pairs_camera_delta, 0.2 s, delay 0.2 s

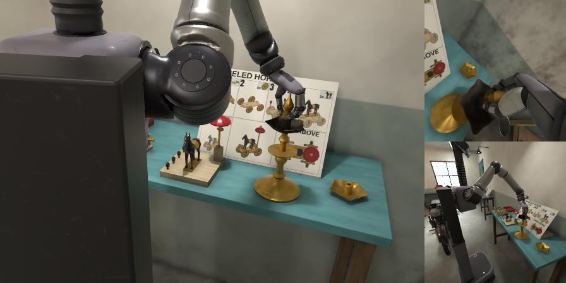R 199 -74 914, -4 90 44, 88 23 -41, 18, tips 14 23 104, 18 52 106, 4 53 105, -10 46 102. Base. Camera 566, 4 -90 -44

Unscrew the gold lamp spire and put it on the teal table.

position x=-1 y=+0 z=-1 rotation rx=+0.0 ry=-1.3 rz=-0.6 grip=-15 thumb thumb_x=+0 thumb_y=+18 thumb_z=-6 index index_x=-1 index_y=-14 index_z=-5 middle middle_x=+0 middle_y=-6 middle_z=-2 ring ring_x=+0 ring_y=+1 ring_z=+0 | base forward=+0 left=+0 turn_left=+0.0
